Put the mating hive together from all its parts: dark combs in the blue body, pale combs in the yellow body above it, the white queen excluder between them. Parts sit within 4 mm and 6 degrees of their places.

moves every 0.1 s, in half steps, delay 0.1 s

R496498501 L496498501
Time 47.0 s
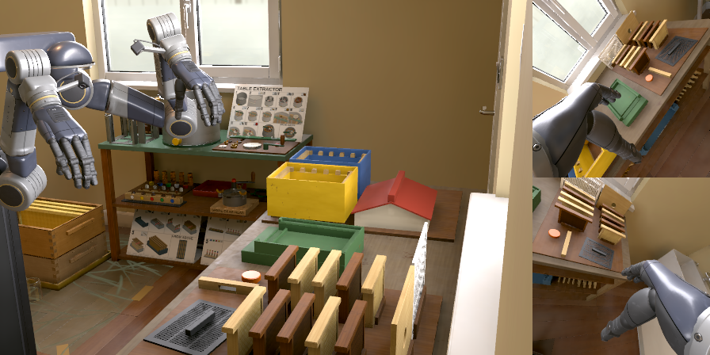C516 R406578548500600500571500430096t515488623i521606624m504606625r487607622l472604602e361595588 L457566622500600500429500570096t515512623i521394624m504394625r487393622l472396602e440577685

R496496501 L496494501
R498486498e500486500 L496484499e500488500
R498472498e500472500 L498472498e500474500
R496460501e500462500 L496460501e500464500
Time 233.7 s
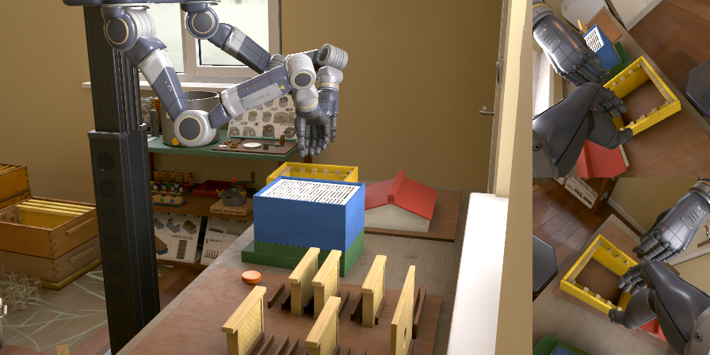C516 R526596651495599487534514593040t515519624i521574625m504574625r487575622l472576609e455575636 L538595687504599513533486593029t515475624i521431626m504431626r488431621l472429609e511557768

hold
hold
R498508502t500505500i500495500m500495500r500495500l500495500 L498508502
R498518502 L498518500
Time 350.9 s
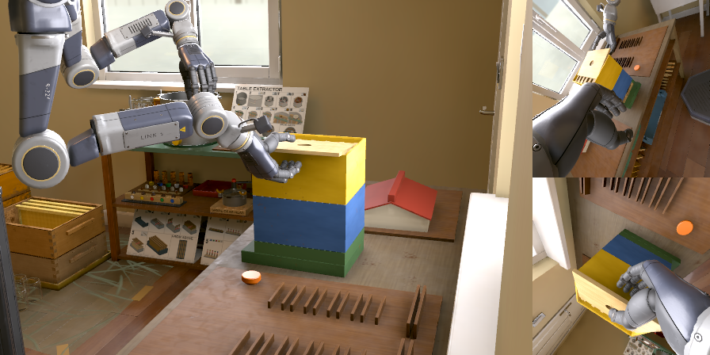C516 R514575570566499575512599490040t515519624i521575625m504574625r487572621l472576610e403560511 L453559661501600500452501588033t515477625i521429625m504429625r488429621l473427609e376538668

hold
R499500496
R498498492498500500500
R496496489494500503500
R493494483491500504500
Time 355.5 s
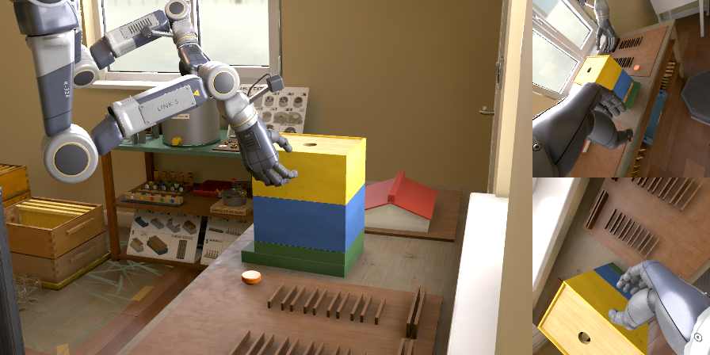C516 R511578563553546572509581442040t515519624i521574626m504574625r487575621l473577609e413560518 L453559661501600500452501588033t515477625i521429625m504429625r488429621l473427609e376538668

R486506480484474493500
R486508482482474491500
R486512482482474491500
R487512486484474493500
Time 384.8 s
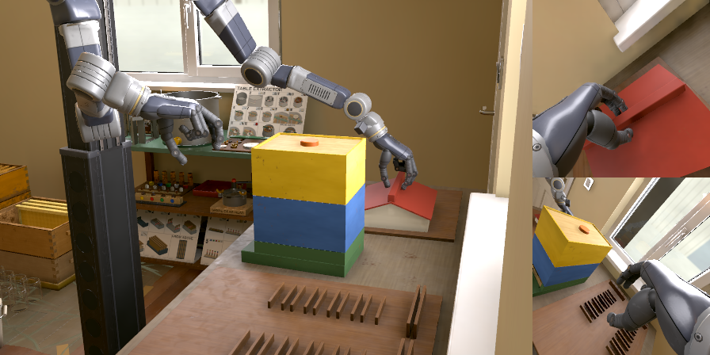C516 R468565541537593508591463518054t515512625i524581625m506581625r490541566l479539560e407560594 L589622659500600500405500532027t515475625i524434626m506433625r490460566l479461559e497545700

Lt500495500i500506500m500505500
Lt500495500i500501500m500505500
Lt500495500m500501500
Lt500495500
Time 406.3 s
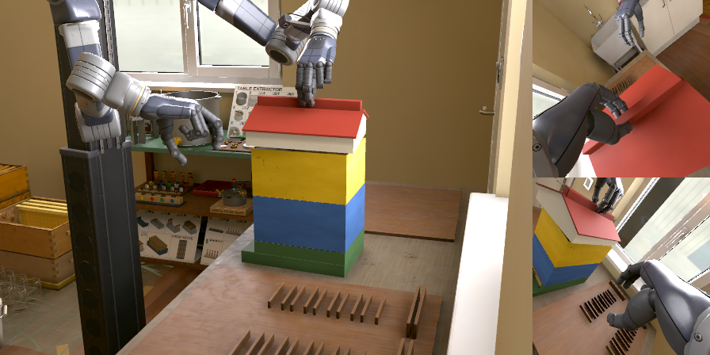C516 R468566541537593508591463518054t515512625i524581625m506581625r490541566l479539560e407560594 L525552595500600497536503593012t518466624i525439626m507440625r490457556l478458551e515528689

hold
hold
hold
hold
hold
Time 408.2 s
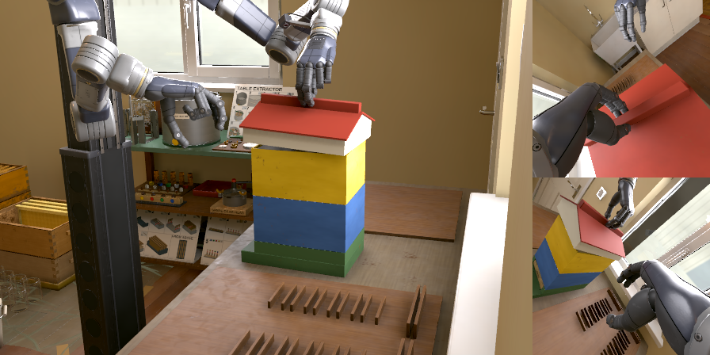C516 R469556551541591499586462535060t515509625i524584625m506584625r490541566l479539560e402560598 L525552595500600497536503593012t515466624i524440625m507439625r490457556l478458551e515528689

R510462561480484492500
R512466561480484492500
R512470563480482492500
R513474565480482492500
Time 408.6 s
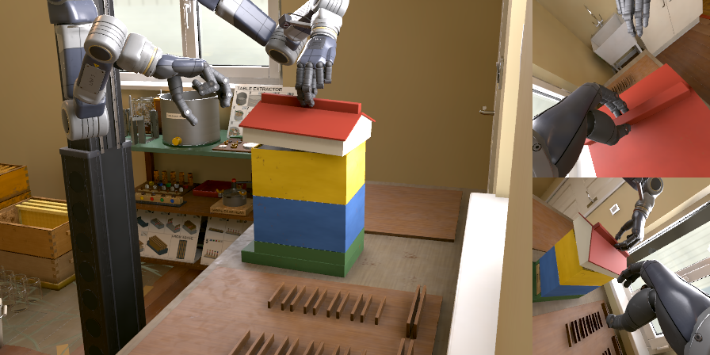C516 R472549563546588491579464549060t515509625i524584625m506584625r490541566l479539560e397560600 L525552595500600497536503593012t515466624i525440625m507439625r490457556l478458551e515528689

R517476564483482495500
R519476566487480496500
R523476567489480498500
R525476566489480498500
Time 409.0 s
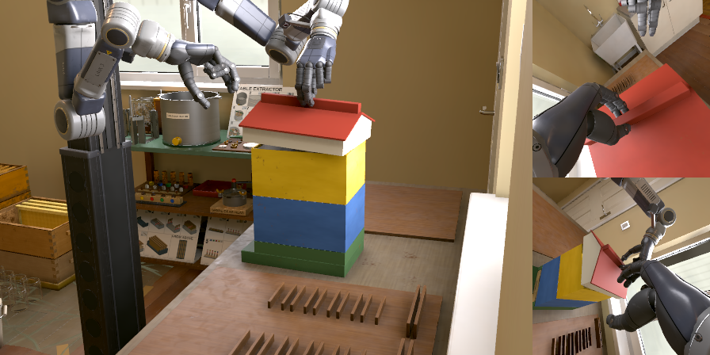C516 R477544577551585487570468564060t515509625i524584625m506584625r490541566l479539560e394560601 L525552596500600497536503593012t515466624i525440625m507439625r490457556l478458551e515528689

R527478564491480498500 Lt504466484
R529480564492480500500
R533484563490480500500
R536488560489480498500
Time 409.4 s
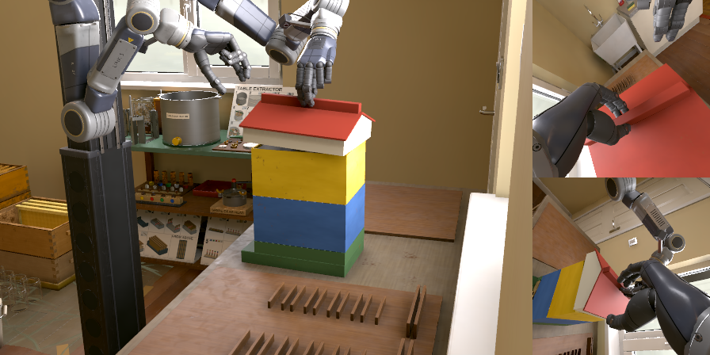C516 R485539593553584489557474578060t515509625i524584625m506584625r490541566l479539560e402560597 L525552595500600497536503593012t515466624i525440625m507439625r490457556l478458551e515528689

R538492558490478500500
R541498551490476500500
R546516538491478504500
R548534525491482508500
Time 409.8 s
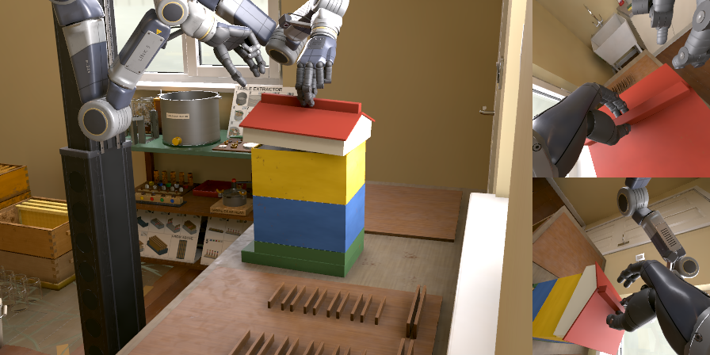C516 R495540604553584491544482588060t515509625i524584625m506584625r490541566l479539560e413559596 L525552596500600497536503593012t515466624i525440625m507439625r490457556l478458551e515528689

R543542510493486507500
R533542500496492503500 Lt505466484
R520534496
R509524496
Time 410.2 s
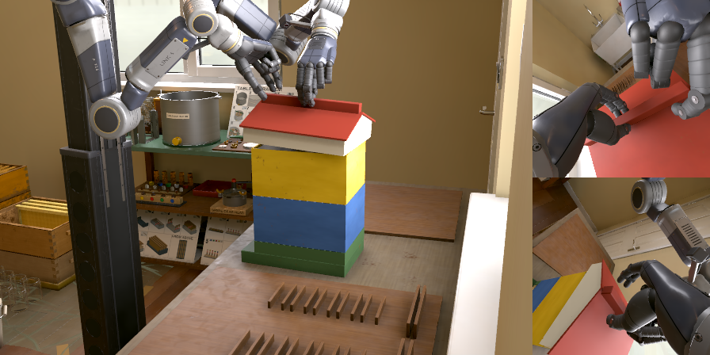C516 R503548605551586492538486591060t515509625i524584625m506584625r490541566l479540560e416558595 L525552596500600497536503593012t515466624i525440625m507439625r490457556l478458551e515528689

R504512497500500500500
hold
hold
hold
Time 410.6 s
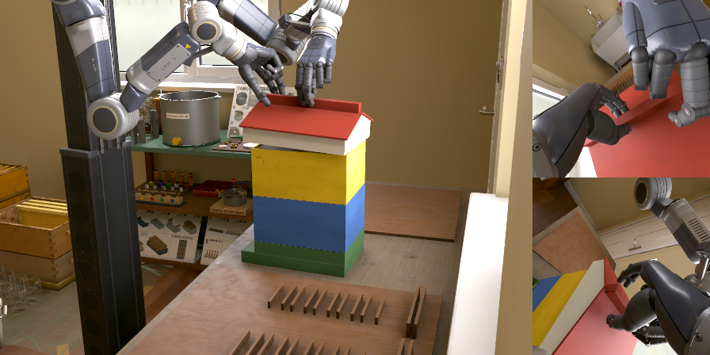C516 R504551604550586492538486591060t515509625i524584625m506584625r490541566l479539560e415558595 L525552596500600497536503593012t516466624i525440625m507439625r490457556l478458551e515528689

hold
hold
R494496501
hold
hold
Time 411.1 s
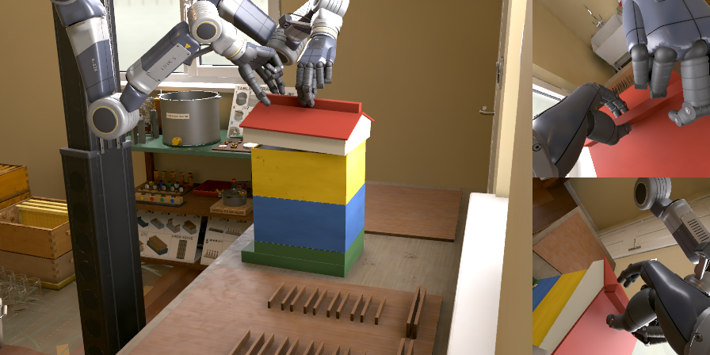C516 R504550604551586492538486591060t515509625i524584625m506584625r490541566l479539560e415558595 L525552596500600497536503593012t516466624i525440625m507439625r490457556l478458551e515528689

hold
R495502497t500509500i500491500m500492500
R495504493t500512500i500488500m500488500
R495504495t500512500i500488500m500488500
Rt500511500i500488500m500488500
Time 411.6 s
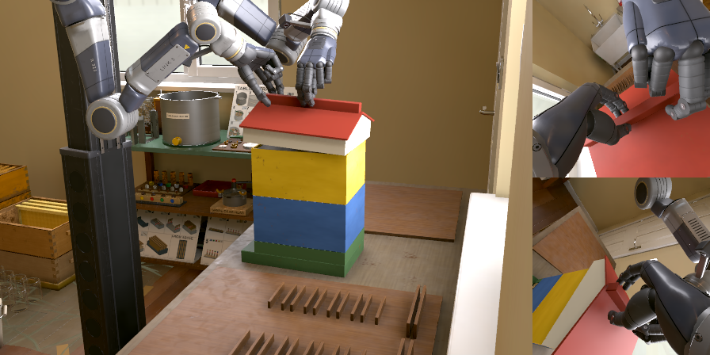C516 R504551603551586492538486591039t515520625i524574625m506573625r490541566l479539560e414558595 L525552596500600497536503593012t516466624i525440625m507439625r490457556l478458551e515528689

Rt500510500i500488500m500488500
Rt500510500i500489500m500490500
Rt500504500i500494500m500502500 Lt505466484i495517493m498516493
Rt500504500
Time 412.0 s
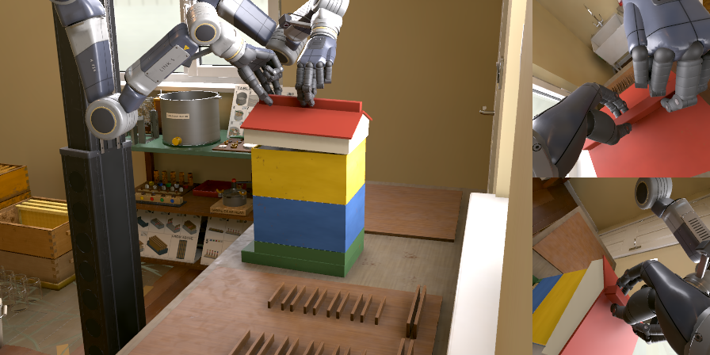C516 R504551604551586492538486591018t515530625i524561626m506563626r490541566l479539560e414558595 L525552596500600497536503593012t517466624i524439625m507439625r490457556l478458551e515528689

Rt501502499i499499499m500497499l500500499
Rt501508497i499496498m500491498r500500498l500500498
Rt502513495i499494498m500489497r500500497l500500497
Rt502513496m500493498
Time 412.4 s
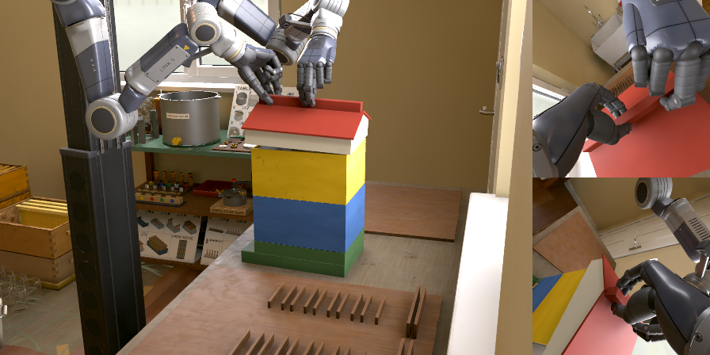C516 R504551603551586492538486591015t515531624i524559624m506561625r490541564l479540558e414558595 L525552596500600497537503593012t517466624i522439625m505440625r490457556l478458551e515528689

Rr500500497l500500497
Rr500500497 Lt503466483
Rl501500498
R496498501500500498500r500500497l501501498 L498494500498502498500
R498498502500502498500 L498494498
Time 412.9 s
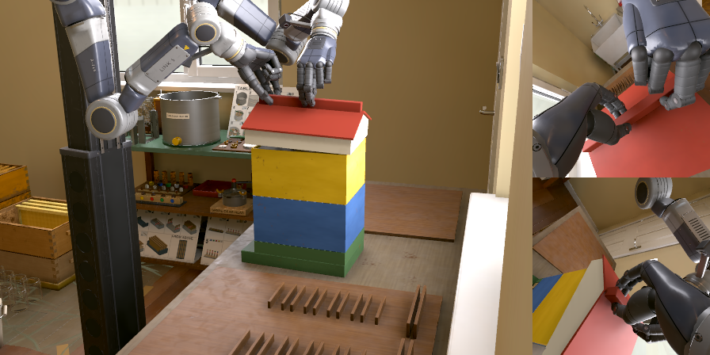C516 R504551603551586492538486591014t515531624i524559625m506561625r490540561l479540555e414558595 L525552596500600497537503593012t516466624i522439625m505439625r490457556l478458551e515528689

R498500502497504496500r500501497l500500498 L498496498497502496500
R496502503497504496500l500500498
R496504503497502496500 L496496501499502496500t502466484
R496502503497502496500r499501498 L496496499497504496500
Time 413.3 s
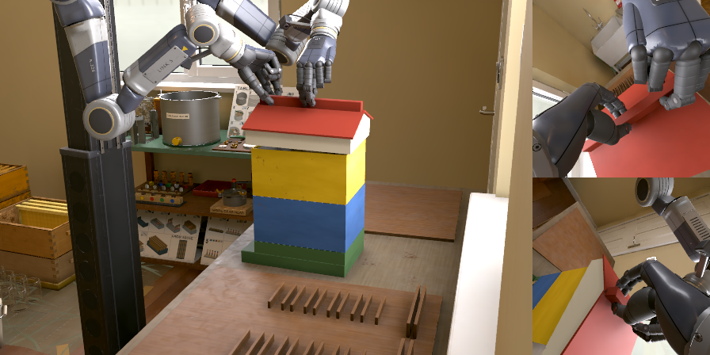C516 R504552604553584489540487591014t515531624i524559625m506561625r491541558l479540552e412559596 L525552595502600495539504592012t516466624i522439625m505439625r490457556l478458551e515528689

R496502503499504496500l500501499 L496498499497504496500e503496504
R496504503
L498498500500500498500
hold
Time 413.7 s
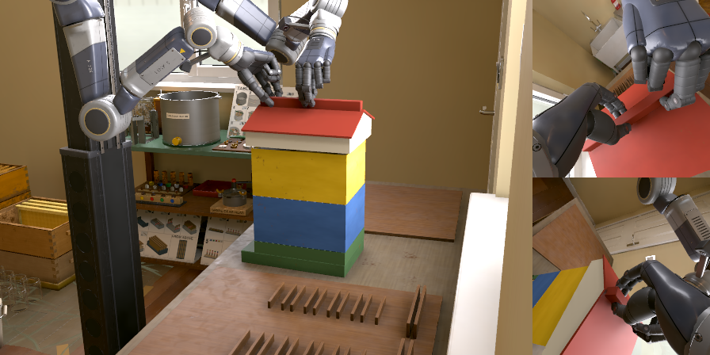C516 R504553604554583488541487590014t515531624i524559625m506561625r490542556l479541551e410559596 L525552595504600494541504591012t516466624i522439625m505439625r490457556l478458551e515528689

hold
hold
R494500503498500498500 L496496503
R493504503498498498500 L495498505498498498500
R494504503 L497500505t501466484i499517494
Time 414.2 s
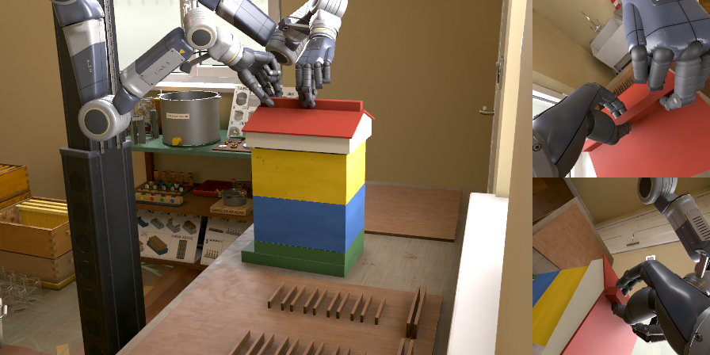C516 R504553604554583487541487590014t515531624i524559625m506561625r490542556l479541551e409559596 L525552595504600493540505591012t516466624i522439625m505439625r490457556l478458551e514529690

R496506501 L496502503
R496506499 L498504500
R496506499 L498504500
R496506499 L498502500
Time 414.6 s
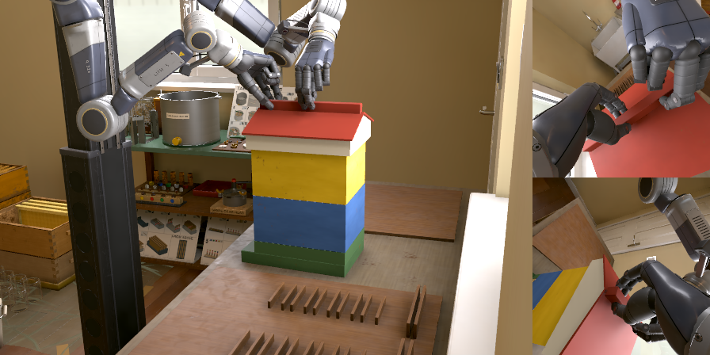C516 R504555604554583487540487591014t515531624i524559625m506561625r490542556l479541551e408559596 L525554596504600493540505591012t516466624i523439625m505439625r490457556l478458551e513530691

R496506501 L496502501
R496502501
hold
Lt500467484m500516492
hold
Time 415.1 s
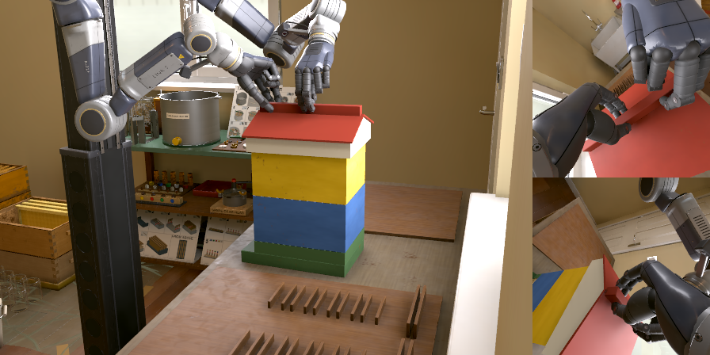C516 R504556604554583487540487591014t515531624i524559625m506561625r490542556l479541551e408560596 L525555596505600493540505592012t516466624i523439625m506439625r490457556l478458551e513530691

L498496500
R496502499 L498500500
R496506499 L498504498
R496508499 L496506499
R496508499 L496506501
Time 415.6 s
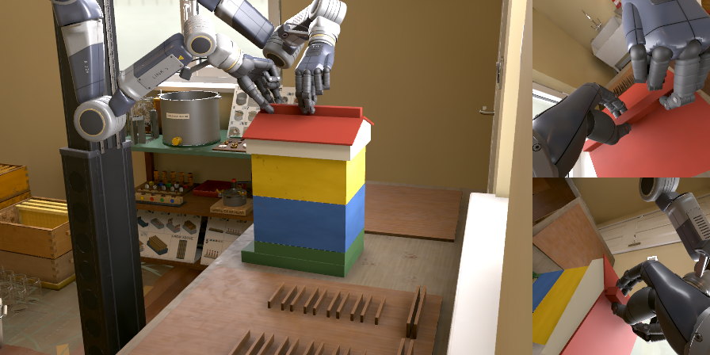C516 R504557604554583487540487591014t515531624i524559625m506561625r490542556l479541551e407560596 L525556595505600493540505592012t516466624i523439625m506439625r490457556l478458551e513531691

R496510501 L496506501
R496510501 L498506500
R496506501 L498504500
R496504501
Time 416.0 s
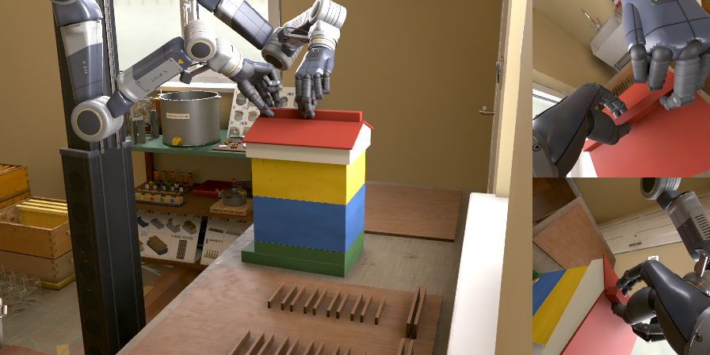C516 R504559604554583487540487591014t515531624i524559625m506561625r490542556l479541551e406560597 L525558595504600493540505592012t516466624i523439625m506439625r490457556l478458551e512532691

L496500501
Lt499467484
L498500500
hold
Rt502509498i499496499m500495498r500501500 L498502500t498474489i499513495m500512494
Rt501503499i500499499m500498499 Lt499491497i500505498m500504498
Rt500499500i500501500m500501500r500499500 Lt500501500i500499500m500499500
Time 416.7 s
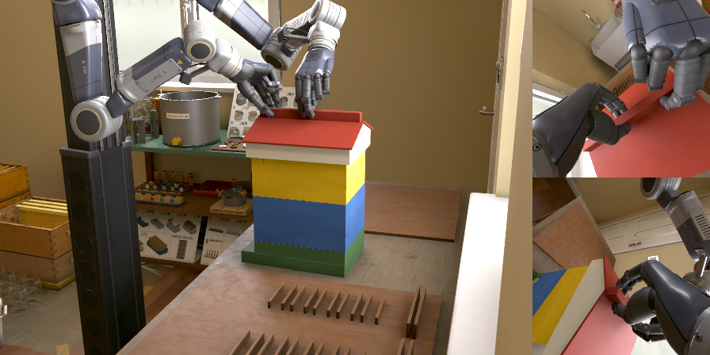C516 R504559604555583487540487591014t514531624i524560625m507561625r490542556l479541551e405560597 L525558595505600492540505592013t516466624i523439625m506439625r490457556l478458551e512532691

Rt500498500i500502500m500502500r500499500 Lt500502500i499498500m499498500
Rt500497500i500503500m500503500 Lt500503500i499497500m500497500
Rt500496500i500505500m500504500 Lt500504500i499496500m500496500
Rt501488500i500516500m500512500r500499504l500500503 Lt500512500i500489500m500489500r500502504l500502504
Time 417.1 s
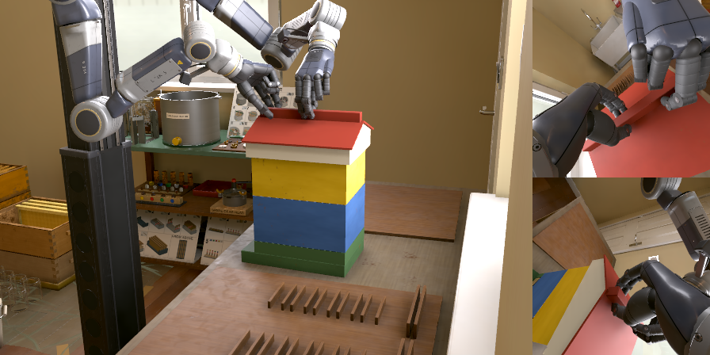C516 R504559604554583487541487591021t514528624i524563625m507564625r490541556l479541551e405560597 L525559595505600493540505592020t516470624i522435625m506435625r490457556l478458551e512532691

Rt501481500i500524500m500520500l500499503 Lt499519500i501482500m500482500r500501503l500501503
R498498500t501475500i500527500m500525500r500499507l501498506 Lt499524500i501476500m500477500r500502507l501502506
Rt500473500i500525500m500527500l500498504 Lt500526500i501474500m500474500r500501504l500500503
Rt500477499i500521499m500523500r500500504l500499504 Lt500524499i500479500m500475500l500500503
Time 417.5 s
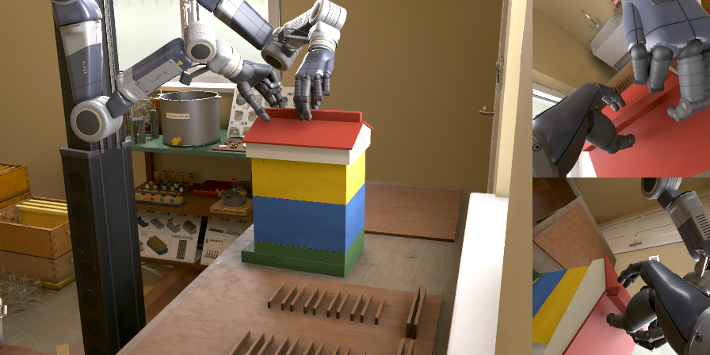C516 R504559604554583487540487591075t515502625i524593625m507591626r490540563l479539557e405560597 L525559595505600493540505591070t515495625i523409626m506410626r490459562l478460556e512532691

Rr500500502 Lt500517498i500488499r500500502l500500502
Rr500500502l500500502 Lt500509498i500493498r500500502
Lr500500502
Lr500500502l500500501
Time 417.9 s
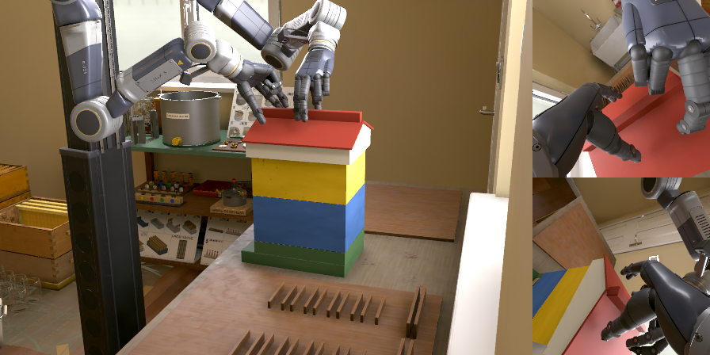C516 R504559604554583487540487591096t515488623i524606624m507606625r490540565l478539559e405560597 L525559595505600493540505591096t515511623i523396625m506394626r490460564l478460558e512532691

Li500499500r500500502
Ll501501501
hold
hold
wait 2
